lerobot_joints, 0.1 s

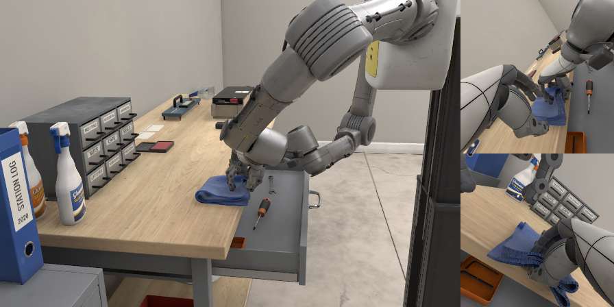R joints 6 -2 -62 88 -51 -68 73, 486 104 176, 38 1 -93, 93 1 38, 23, tips 16 32 133, 25 71 135, 7 72 135, -11 44 66. L joints 53 78 -93 113 -143 -12 -153, 451 210 261, 21 -37 -91, -44 79 -42, 49, tips 13 -18 134, 25 -83 136, 7 -83 135, -11 -44 71. Torso joints 924. Camera 282 1288 688, 18 -93 -32, -98 -18 -3
{"right_j1.pos": 6.3, "right_j2.pos": -2.3, "right_j3.pos": -61.8, "right_j4.pos": 87.9, "right_j5.pos": -51.0, "right_j6.pos": -68.3, "right_j7.pos": 73.4, "right_grip.pos": 22, "right_thumb_x.pos": 15.7, "right_thumb_y.pos": 32.3, "right_thumb_z.pos": 133.0, "right_index_x.pos": 25.3, "right_index_y.pos": 71.4, "right_index_z.pos": 134.6, "right_middle_x.pos": 6.7, "right_middle_y.pos": 71.7, "right_middle_z.pos": 134.6, "right_ring_x.pos": -10.8, "right_ring_y.pos": 44.2, "right_ring_z.pos": 66.3, "left_j1.pos": 52.8, "left_j2.pos": 77.7, "left_j3.pos": -92.7, "left_j4.pos": 112.7, "left_j5.pos": -143.0, "left_j6.pos": -11.9, "left_j7.pos": -152.7, "left_grip.pos": 48, "left_thumb_x.pos": 13.2, "left_thumb_y.pos": -17.8, "left_thumb_z.pos": 134.2, "left_index_x.pos": 25.2, "left_index_y.pos": -83.5, "left_index_z.pos": 135.7, "left_middle_x.pos": 7.2, "left_middle_y.pos": -83.5, "left_middle_z.pos": 135.1, "left_ring_x.pos": -10.8, "left_ring_y.pos": -43.8, "left_ring_z.pos": 70.9, "t1.pos": 924.4}

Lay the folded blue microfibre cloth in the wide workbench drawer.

{"right_j1.pos": 10.2, "right_j2.pos": -3.4, "right_j3.pos": -60.5, "right_j4.pos": 91.3, "right_j5.pos": -37.5, "right_j6.pos": -76.3, "right_j7.pos": 65.8, "right_grip.pos": 15, "right_thumb_x.pos": 15.7, "right_thumb_y.pos": 38.3, "right_thumb_z.pos": 132.0, "right_index_x.pos": 25.5, "right_index_y.pos": 68.9, "right_index_z.pos": 134.6, "right_middle_x.pos": 6.7, "right_middle_y.pos": 67.7, "right_middle_z.pos": 133.6, "right_ring_x.pos": -10.8, "right_ring_y.pos": 44.2, "right_ring_z.pos": 65.3, "left_j1.pos": 52.8, "left_j2.pos": 77.8, "left_j3.pos": -92.7, "left_j4.pos": 112.8, "left_j5.pos": -143.0, "left_j6.pos": -11.9, "left_j7.pos": -152.7, "left_grip.pos": 48, "left_thumb_x.pos": 13.3, "left_thumb_y.pos": -17.9, "left_thumb_z.pos": 134.3, "left_index_x.pos": 25.2, "left_index_y.pos": -83.0, "left_index_z.pos": 135.6, "left_middle_x.pos": 7.3, "left_middle_y.pos": -83.5, "left_middle_z.pos": 135.0, "left_ring_x.pos": -10.8, "left_ring_y.pos": -43.8, "left_ring_z.pos": 70.8, "t1.pos": 924.5}
